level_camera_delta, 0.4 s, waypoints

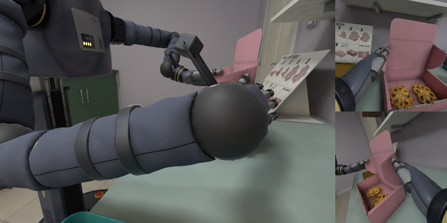R 127 98 358, -8 49 87, 89 -36 28, 28, tips 55 104 75, 26 140 102, 4 153 102, -18 145 98, -40 124 85. L 144 94 569, 23 62 -75, -94 34 -1, 27, tips 50 -106 74, 27 -144 95, 5 -153 102, -18 -144 98, -40 -121 88. Base. Camera 1011, 0 27 96, 100 -1 0

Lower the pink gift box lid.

R498503500496501496501t499501500i501503495m500500500r500500500l500501499 L494500498500500500501t505502501i500501501r500500500l499498497 B500500500
